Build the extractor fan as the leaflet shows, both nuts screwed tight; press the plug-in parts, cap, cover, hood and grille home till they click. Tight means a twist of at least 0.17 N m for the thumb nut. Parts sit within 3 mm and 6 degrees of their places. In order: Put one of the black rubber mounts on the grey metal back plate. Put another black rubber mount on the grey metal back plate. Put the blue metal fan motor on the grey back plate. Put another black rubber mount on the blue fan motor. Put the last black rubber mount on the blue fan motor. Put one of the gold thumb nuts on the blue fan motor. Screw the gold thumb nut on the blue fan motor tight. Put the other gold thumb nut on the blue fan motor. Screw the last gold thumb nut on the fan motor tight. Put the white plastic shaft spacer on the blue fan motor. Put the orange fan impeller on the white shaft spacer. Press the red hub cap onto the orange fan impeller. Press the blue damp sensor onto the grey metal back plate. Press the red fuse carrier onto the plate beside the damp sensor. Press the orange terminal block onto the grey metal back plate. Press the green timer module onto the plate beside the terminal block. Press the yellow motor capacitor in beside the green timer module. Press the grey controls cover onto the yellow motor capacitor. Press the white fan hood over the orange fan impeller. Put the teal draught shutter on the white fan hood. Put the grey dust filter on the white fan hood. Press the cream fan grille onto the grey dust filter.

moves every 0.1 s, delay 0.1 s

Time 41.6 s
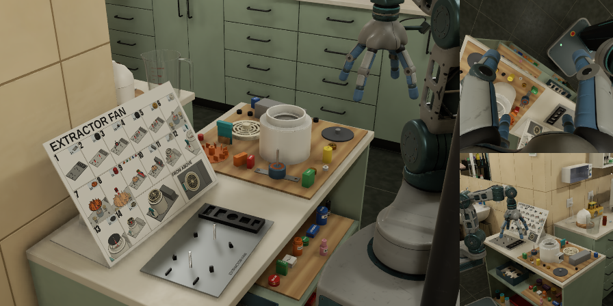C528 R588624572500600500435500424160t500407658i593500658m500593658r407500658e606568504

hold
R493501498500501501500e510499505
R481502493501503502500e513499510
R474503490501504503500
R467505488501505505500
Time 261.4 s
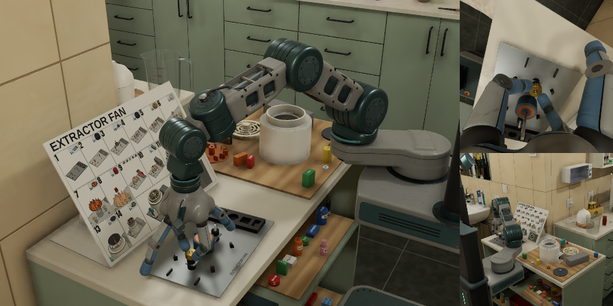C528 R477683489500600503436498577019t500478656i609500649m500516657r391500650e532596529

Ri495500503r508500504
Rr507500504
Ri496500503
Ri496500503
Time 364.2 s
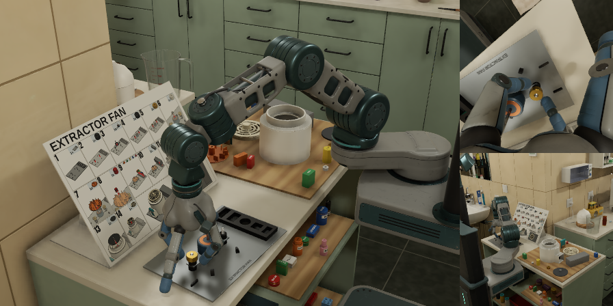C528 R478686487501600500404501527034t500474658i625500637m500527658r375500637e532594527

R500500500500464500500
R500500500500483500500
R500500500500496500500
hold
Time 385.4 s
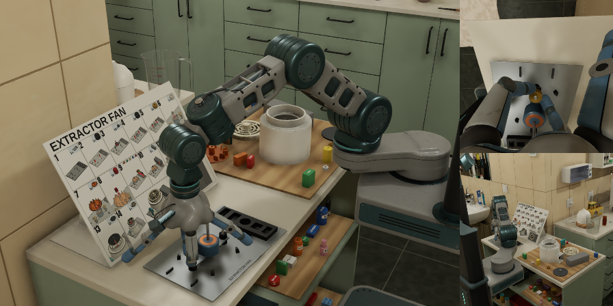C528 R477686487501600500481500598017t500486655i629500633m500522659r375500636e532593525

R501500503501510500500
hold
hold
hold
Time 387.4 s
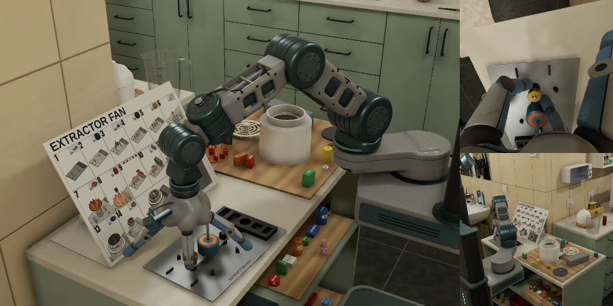C528 R477686488501600501492499600037t500470662i624500638m500526660r380500641e532593524

Rt500447495i473500516m500559495r523500514
Rt500464492
Rt500483494m500517495
Rr503500501
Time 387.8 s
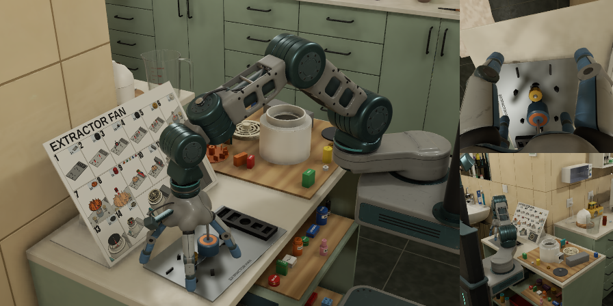C528 R477686487501600501492499600160t500410659i595500657m500590659r404500657e532593524

hold
R500500500500497500500t500511500i488500500m500489499r513500500
R501499501500490500500t500512500i488500500
R501499501500484500500t500511499i489500499m500490499r511500499
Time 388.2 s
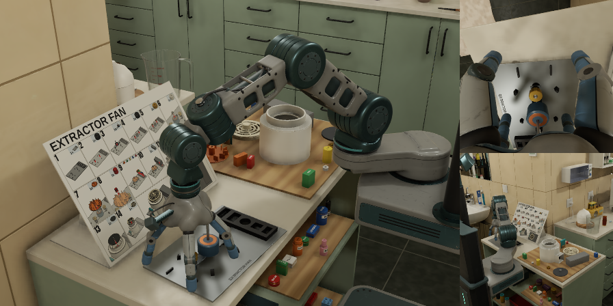C528 R477686487501600501489499599155t500413658i588500658m500587658r413500658e532593524

R501498501499483500500t500511499i489500499m500490499r510500499e499502506
R501499501500487500500t500512500i488500500m500488500r511500500
R500499501500494500500t500513500i487500500m500488500r512500500
Rt500513500i487500500m500488500r512500500
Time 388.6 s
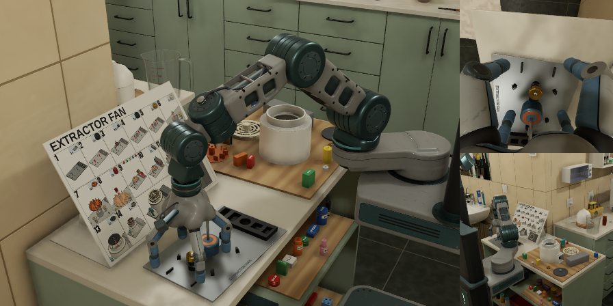C528 R478685488500600501468499595126t500429657i573500657m500574657r426500657e532593526

R500500500t500512500i488500500m500488500r512500500
Rt500512500i488500500m500488500r512500500
Rt500512500i488500500m500488500r512500500
Rt500512500i488500500m500488500r512500500
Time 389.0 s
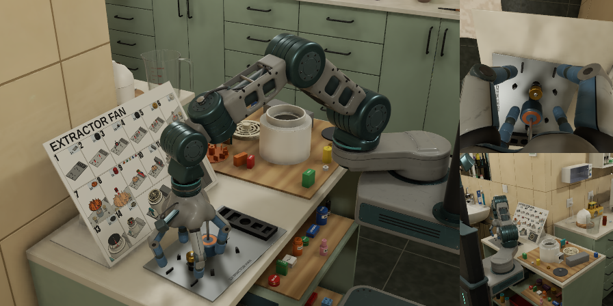C528 R478685488500600501468500595097t500444657i559500657m500560657r440500658e532593526

Rt500512500i488500500m500488500r512500500
Rt500512500i488500500m500488500r512500500
Rt500512500i488500500m500488500r512500500
Rt500511500i488500500m500488500r512500500
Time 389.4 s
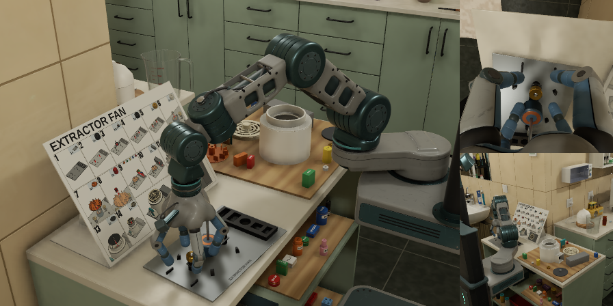C528 R478685488500600501468500595067t500460657i545500657m500546658r454500658e532593526

Rt500505500i489500500m500488500r512500500
Rt500503500i495500500m500495500r505500500
Ri496500500m500495500r505500500
Rt500504499i495500498m500495498r505500498
Rt500501500i498500500m500497500r503500500
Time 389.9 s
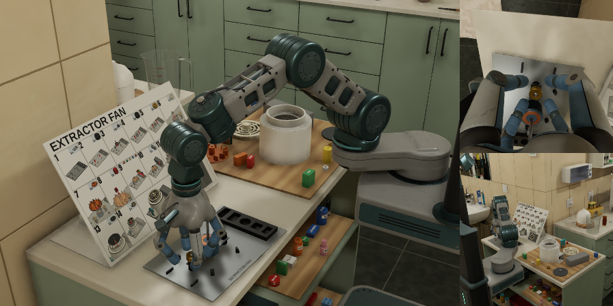C528 R478685488500600501468500595048t500468657i534500657m500534658r466500658e532593526

R501500500t500504499i494500498m500494498r506500498
Rt500504501i497500501m500497501r503500501
R502500501i497500501m500497501r503500501
Rt500504500i498500501m500497501r503500501
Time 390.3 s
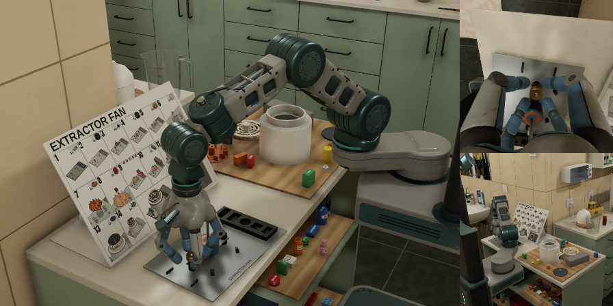C528 R478685488500600501468500595038t500472657i528500656m500529656r471500657e532593526

Rt500506500i496500500m500496500r505500500
Ri495500500m500495500r505500500
Rt500505500i495500500m500495500r505500500
Rt500505500i496500500m500495500r505500500
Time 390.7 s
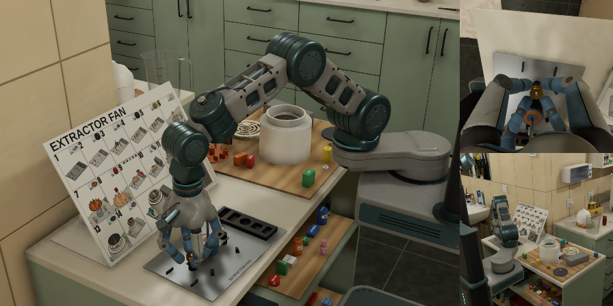C528 R478685488500600501468500595028t500478658i525500657m500525657r476500657e533593526

Rt500501500i495500500m500495500r505500500
Ri495500500m500495500r505500500
Rt500505498i496500498m500495498r505500498
R500500500t500513494i485500492m500485492r515500492
Rt500520490i475500485m500475485r525500485
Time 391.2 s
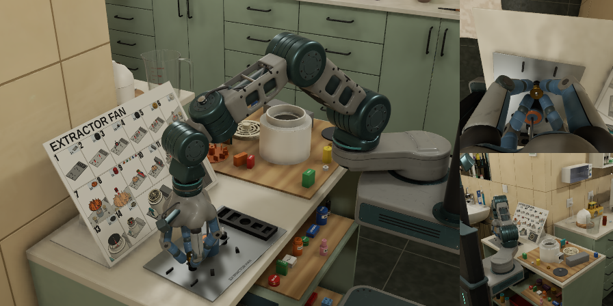C528 R478685488500600500468500595022t500480658i521500658m500520658r480500658e533593526

Rt500521488i472500482m500471482r528500482
Rt500520489i472500483
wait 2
R499499500500502500500
R499499500500504500500
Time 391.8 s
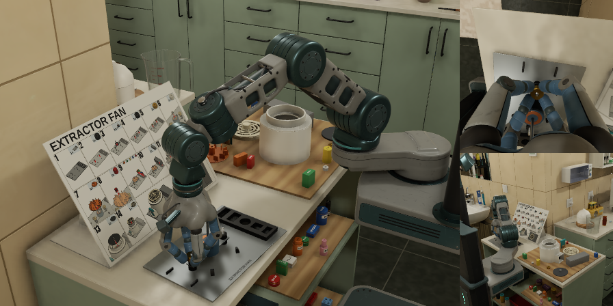C528 R479685488501600501468500595018t500482657i520500657m500520657r482500657e533593526

R499499501500505500500
R499499501500506500500
R499499501500506500500
R499499501500506500500
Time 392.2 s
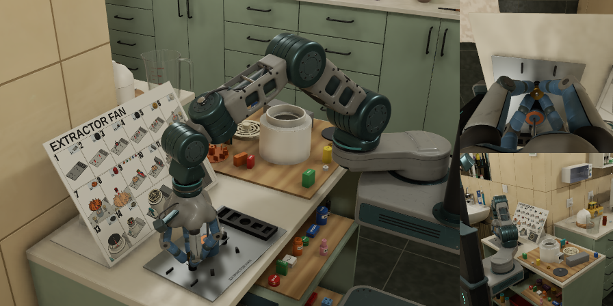C528 R478685488501600501475499597018t500482657i520500657m500520657r482500657e533593526

R499499501500506500500
R500499501500505500500
R500499501500505500500
R500499501500506500500
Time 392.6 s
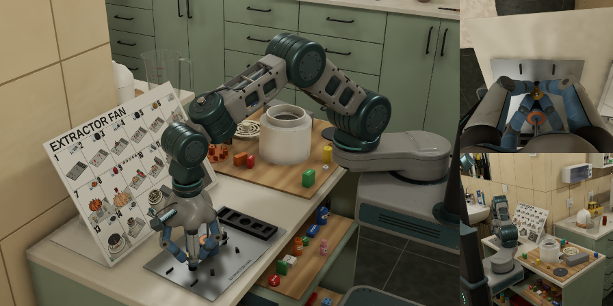C528 R478685488501600501482499598018t500482657i519500657m500519657r482500657e532593526

R500499501500506500500
R499499501500505500500
R500499501500504500500
R500499501500503500500
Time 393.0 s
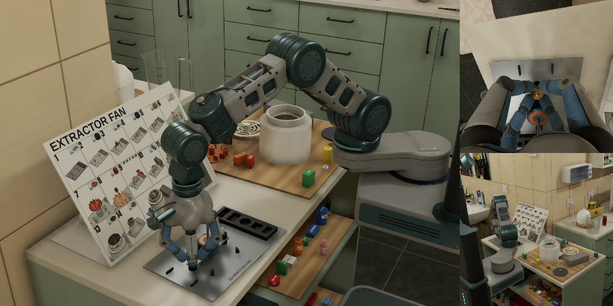C528 R478685488501600501490499599018t500482657i519500657m500519657r482500657e532592525

R500499501500503500500
hold
R500499501500502500500
R500499501500502500500
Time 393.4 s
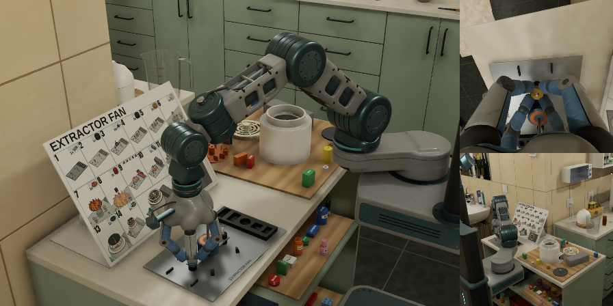C528 R478685488501600501492500600018t500482657i519500657m500519657r482500657e532592525

R500499501500503500500
hold
R500499500500502500500
R500499500500503500500
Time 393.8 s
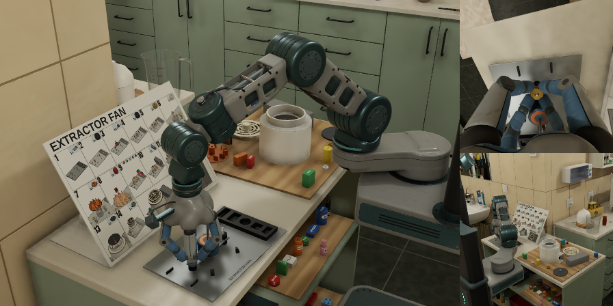C528 R478685488501600500495500600018t500482657i519500657m500519657r482500657e533592525

hold
R500499501500502500500
R500499501500504500500
R499499501500505500500
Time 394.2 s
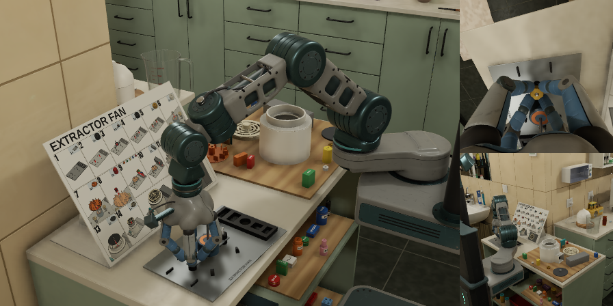C528 R478685488501600500498500600018t500482657i519500657m500519657r482500657e532592525

R499499501500504500500
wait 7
Rt500518490m500471481
hold
hold
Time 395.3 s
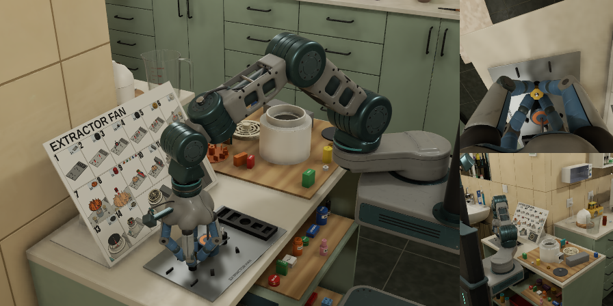C528 R478685488501600500502500600018t500482657i519500657m500519657r482500657e532592525

R500499500
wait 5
R500499500500502501500
hold
R499499500500503500500
hold
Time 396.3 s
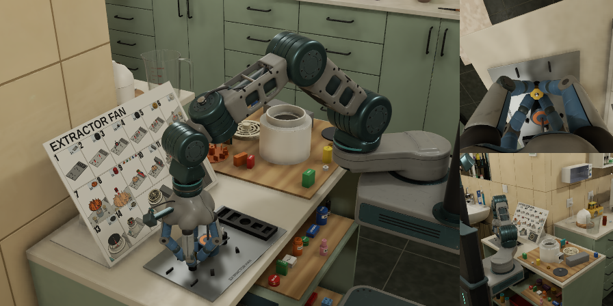C528 R478685488501600500503500600018t500482657i519500657m500519657r482500657e533592525

R499499501500503500500
R500499501500503500500
R500499500500503500500
hold
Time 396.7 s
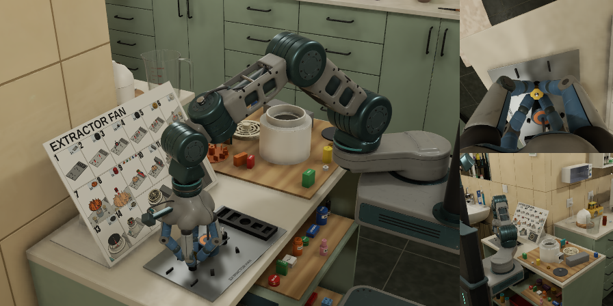C528 R478685488501600500506500600018t500482657i519500657m500519657r482500657e533592525

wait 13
Rt500509496i486499493m500485492r514499493
Rt500499500i499500500m500499500r499500500
Rt500498500i502500500m500502500r498500500
Rt500496500i504500500m500504500r496500500
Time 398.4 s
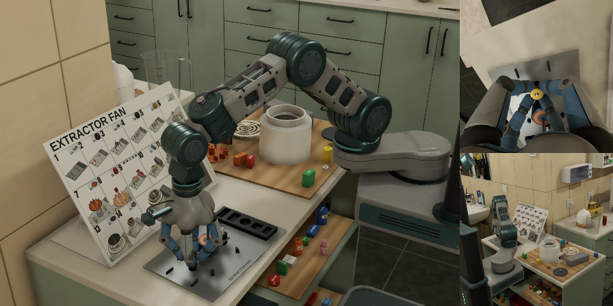C528 R478685488501600500507500600021t500481657i520500657m500520657r480500657e533592525

Ri504500499
hold
R500500501t500498500i501500500r498500500
Rt500498500i501500501m500501500r498500500
Rt500498500
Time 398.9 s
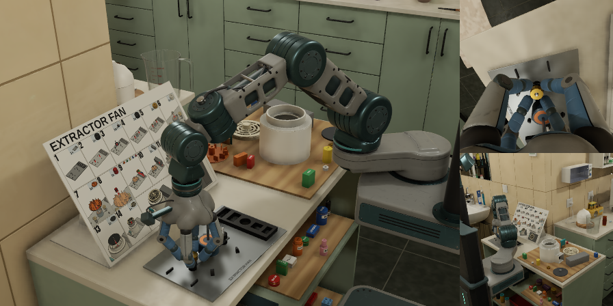C528 R478685488501600500508500600028t500477657i524500656m500524657r477500657e533592525

Rm500501500
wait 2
R500494500500497500500t500498500i502500500m500502500r498500500
R500488499500495501500
R501486499500495501500m500502500r498500500
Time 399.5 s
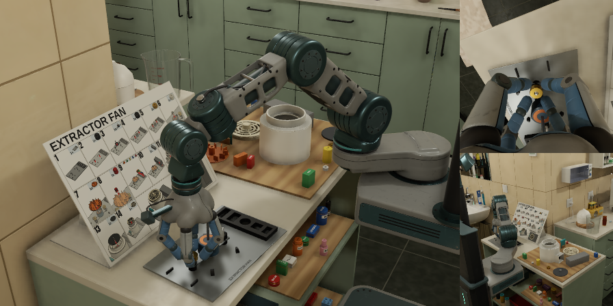C528 R478684488501600500505500600032t500474657i525500657m500525657r475500657e533592525

R501485500500494500500
R500479500500493500500
R500472501500492500500
R501468501500491500500
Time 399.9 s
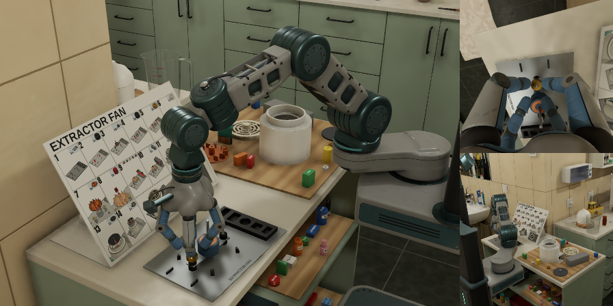C528 R478676488500600500496500600035t500473657i527500657m500527657r473500657e535589526

R504470504500490500500
R512477516500491500500
R522485530500492500500
R526489537500493499500
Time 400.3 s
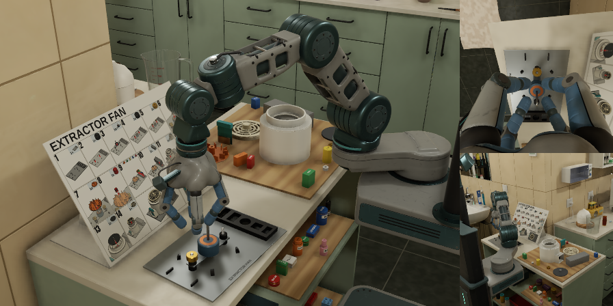C528 R482664492499600500482500598035t500473657i527500657m500527657r473500657e539584531

R526490536500493499500
R526491535501492499500
R527491536501492499500
R528493537500493499500
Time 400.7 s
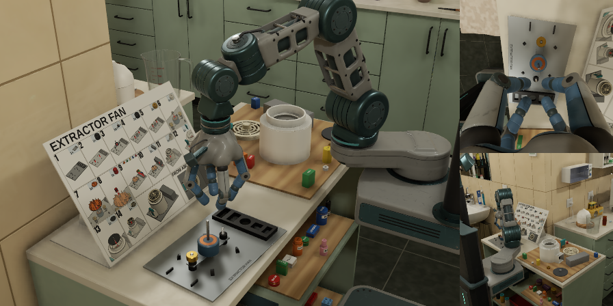C528 R493660508499600500471500596035t500473657i527500657m500527657r473500657e550575544

R529496537500494499500
R530498537500494499500
R530498537500493499500
R530497537501493499500e529495534
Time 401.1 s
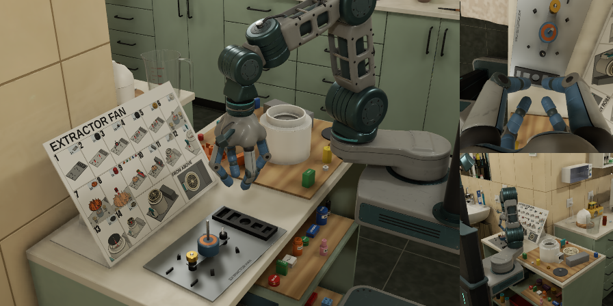C528 R506659524499600500461500592035t500473657i527500657m500527657r473500657e563570558

R530497537501494499500
R529497538500494499500
R529497537500494499500
R529497537500494499500
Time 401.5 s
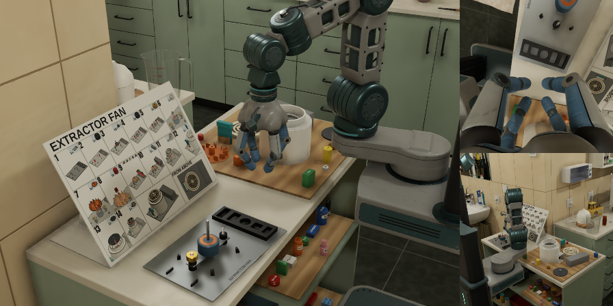C528 R519657540499600500452500588035t500473657i527500657m500527657r473500657e576569572

R529497537500494499500
R529498537501494499500
R529498538501494499500
R529497538500493500500
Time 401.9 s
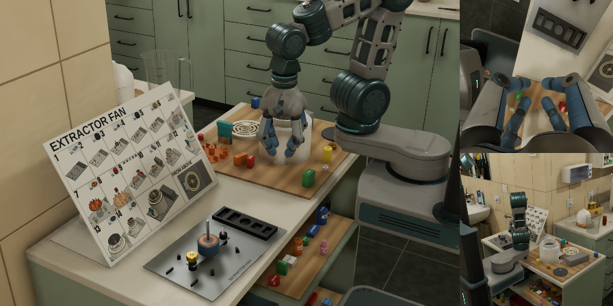C528 R531656556500600500444500583035t500473657i527500657m500527657r473500657e592570584

R529497538500493500500
R530497537501494499500e535506524
R530497537501494499500e533502525
R530497538500494499500e534500522
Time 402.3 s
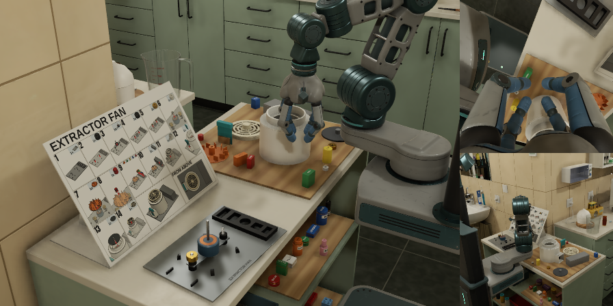C528 R544655572499600500436499577035t500473657i527500657m500527657r473500657e609574595

R530497537500494499500e535499515
R527499538500495499500e533498507
R524502540500496499500e530495500
R524504541500496499500e527494494
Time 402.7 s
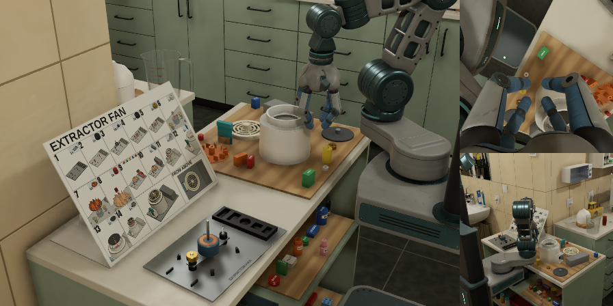C528 R556655588500600500430500571035t500473657i527500657m500527657r473500657e624573601

R524505541501496500500e524494490
R524505541501496500500
R524505541501496500500
R524504541500497500500
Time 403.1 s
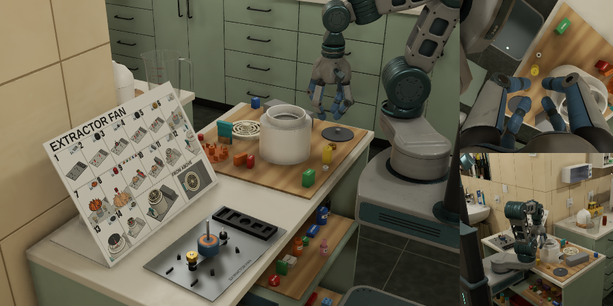C528 R567657606500600500425500567035t500473657i527500657m500527657r473500657e635571597

R522505538500497500500
R513512526501498500500e498496499
R505520513
R501524506
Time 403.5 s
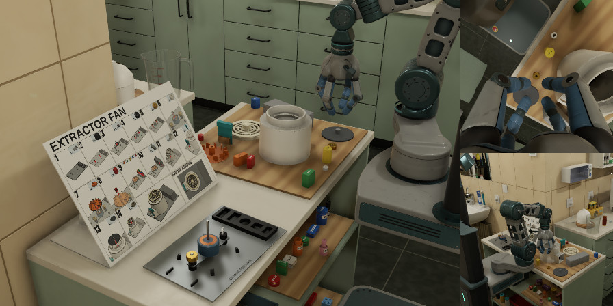C528 R574661619500600499423500564035t500473657i527500657m500527657r473500657e637570593

R499524504
R499524505e485496510
R499522505
R500514503
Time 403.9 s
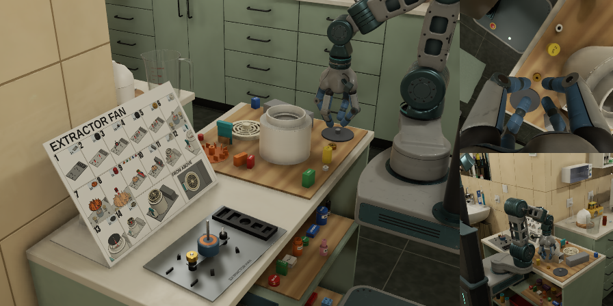C528 R574672622500600500423500564035t500473657i527500657m500527657r473500657e631569596

hold
hold
hold
hold
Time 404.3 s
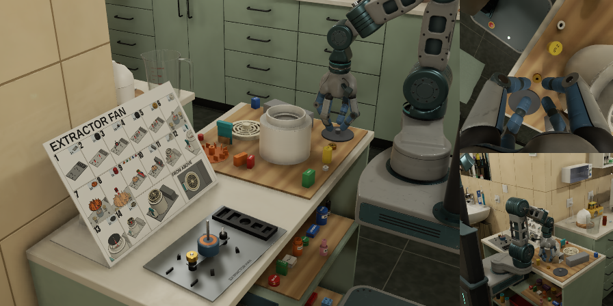C528 R574674622500600500423500564035t500473657i527500657m500527657r473500657e629568597

hold
hold
R500508500
R500515500
R500518500
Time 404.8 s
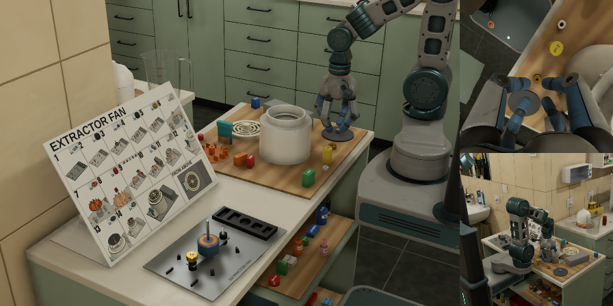C528 R574676622500600500423500564035t500473657i527500657m500527657r473500657e628568598

R500517499e490504506
R500517499
R501516499500500500500
R499513500
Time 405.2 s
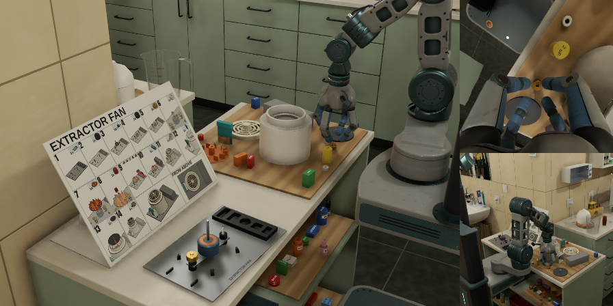C528 R574684622500600500423500564035t500473657i527500657m500527657r473500657e623569600

R499511500
R500509500
R500508500
R500505500
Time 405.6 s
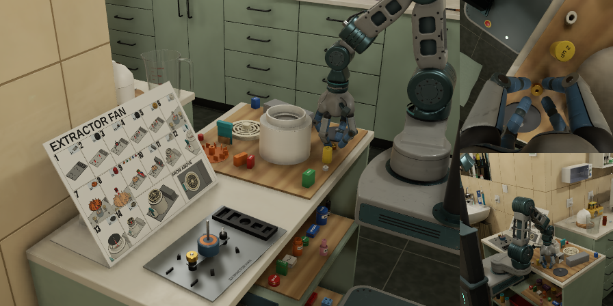C528 R574688622500600500423500564035t500473657i527500657m500527657r473500657e619570602

R500502500
hold
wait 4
R500501500
R500502500
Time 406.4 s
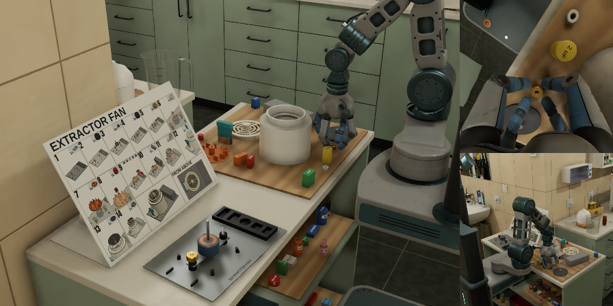C528 R574689622500600500423500564035t500473657i527500657m500527657r473500657e618570602

R500502500
R500501500
R500501500e501503500
R500502500
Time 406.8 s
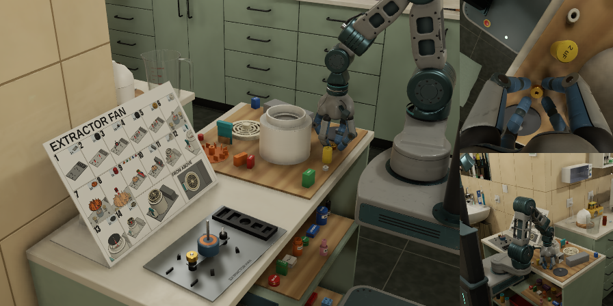C528 R574690622500600500423500564035t500473657i527500657m500527657r473500657e617570603

hold
R499502500
R500502500
R500502500
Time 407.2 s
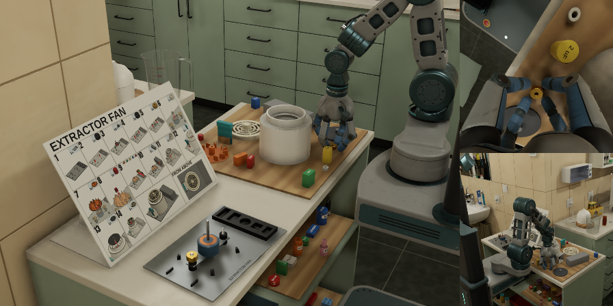C528 R574691622500600500423500564034t500473657i526500657m500527657r473500657e617571603

R500500500
Ri501500500
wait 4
Rt500504500i496500500m500496500r504500500
hold
Rt500504500i496500500m500496500r504500500
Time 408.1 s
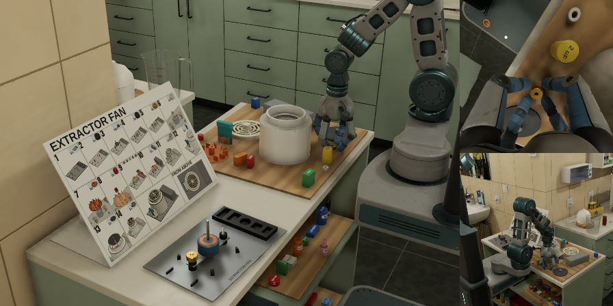C528 R574691622500600500423500564031t500475657i526500657m500525657r475500657e617571603

Rt500504500i496500500m500496500r504500500
Rt500504500i496500500m500496500r504500500
Rt500504500i496500500m500496500r504500500
Ri496500500m500500501r500500501
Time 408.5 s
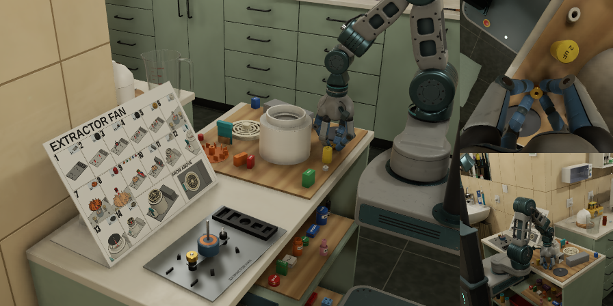C528 R574691622500600500423500564022t500480657i521500657m500521658r479500657e617571603

Rt500501500i499500500m500499500r501500500
Rt500505498i494500497m500492497r508500497
Rt500509495i487500493m500485493r515500493
Rt500512494i482500491m500481490r519500490
Rt500511494i483500491
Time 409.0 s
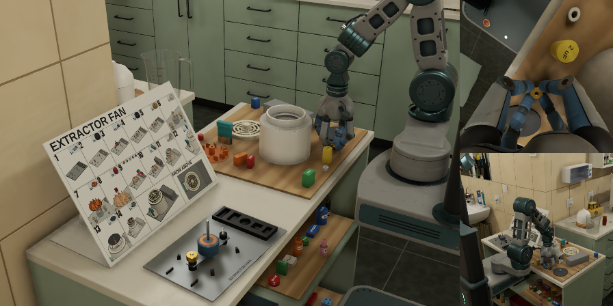C528 R574691622500600500423500564019t500482657i519500657m500520658r480500657e617571603

hold
R500497500e496494502
R500492500
R500488500
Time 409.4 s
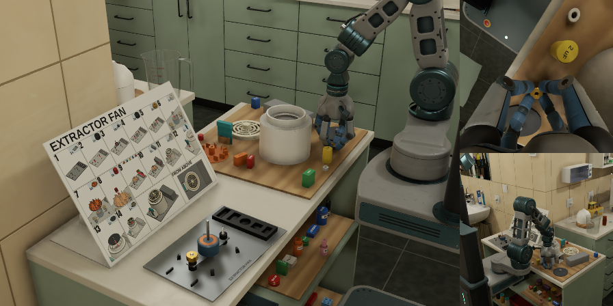C528 R574690622500600500423500564019t500482657i519500657m500520657r481500657e616570603

R500487501
R500483500
R501477499
R502472498
